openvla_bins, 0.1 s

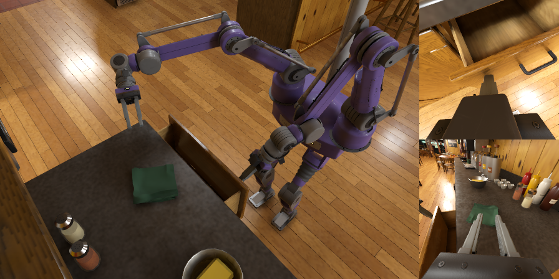R -255 -53 1018, 28 91 -31, -95 22 -20, 29. L 118 157 1144, -57 66 49, -33 -73 60, 0. Camera 1149, 1 -64 -77

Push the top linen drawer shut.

128 128 128 128 128 128 91 117 135 122 125 122 132 0
